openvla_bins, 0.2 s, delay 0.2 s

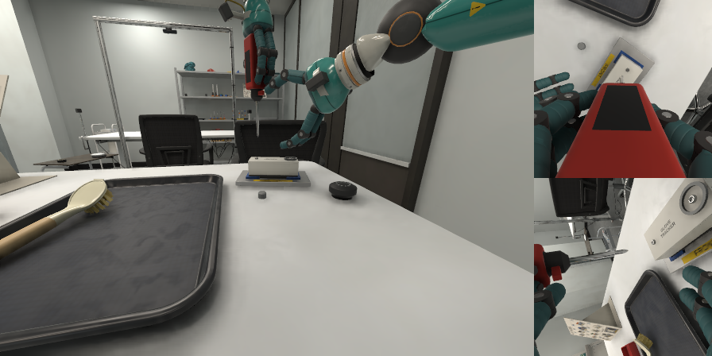R 28 -133 419, -65 24 72, 32 95 -2, 109, tips 0 -64 145, 12 63 146, -12 62 147. L -23 -235 462, 0 96 30, -48 -26 84, 36, tips 0 25 145, 12 -28 146, -12 -27 146. Base. Head 22 17. Camera 918, 0 -96 -30

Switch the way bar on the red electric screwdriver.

126 128 131 128 128 128 222 128 128 128 128 128 128 128 128 128 128 128 128 128 128 128 41 128 128 128 128 128 128 128 128 128 128 128 128 128 128
